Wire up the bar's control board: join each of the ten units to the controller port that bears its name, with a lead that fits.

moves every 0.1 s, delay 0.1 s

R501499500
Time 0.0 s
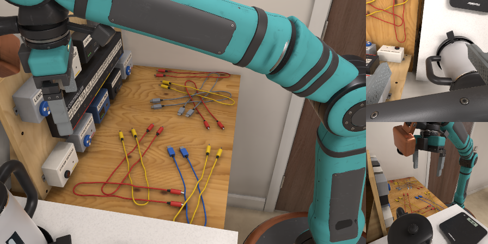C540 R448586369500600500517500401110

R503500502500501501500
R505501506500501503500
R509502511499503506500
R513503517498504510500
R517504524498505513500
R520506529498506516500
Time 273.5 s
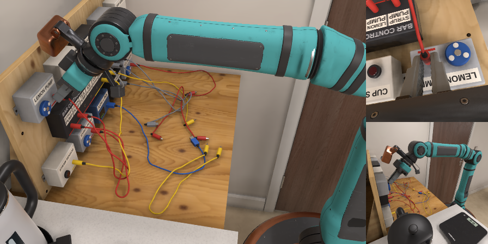C540 R424612415432572513481499402012

R494500501
R494499501
hold
R494499501
hold
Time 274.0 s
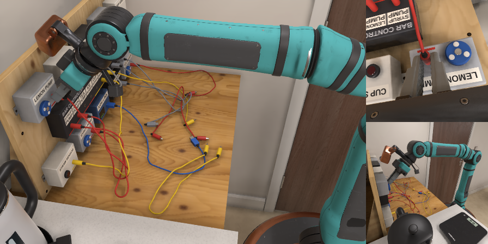C540 R423612415432573513480499402012

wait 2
R495499501
R497499500
R498499500
R500499500
R501499499
hold
R502499499
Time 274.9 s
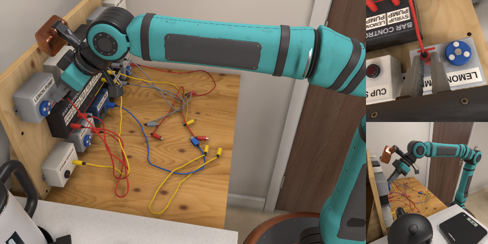C540 R423612415432572513480499402012

hold
hold
R502499499500499500514
R502499499500499500507
hold
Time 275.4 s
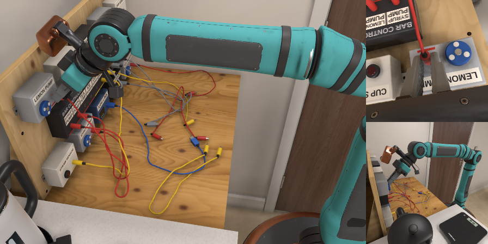C540 R423612415431571513481499402020

hold
hold
R503497499
R505495499
R509492498
R511490498
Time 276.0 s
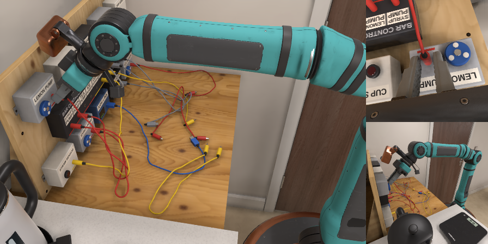C540 R424612415431571513481499402019

R514488497
R515487497
R514487497
R513488497
R510490498
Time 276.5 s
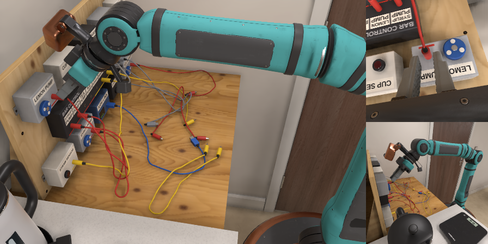C540 R428608414431571513481499402019

R508493498
R505495499
hold
hold
hold
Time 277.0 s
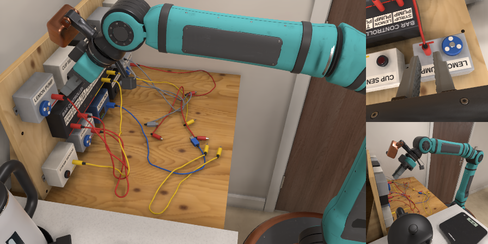C540 R431605413431571513481499402019

R508501500500503501500
R515505500500505501500
R525509501501509502500
R534513501501512502500
R544518503501517503500
R551521503501520503500
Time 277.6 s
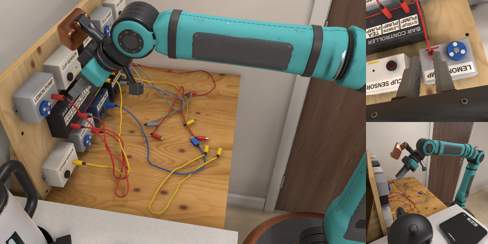C540 R436608414431570518474499403019

R555523505501522503500
R555524506502522503500
R550525509502523503500
R546525510502523502500
R541525512502523502500
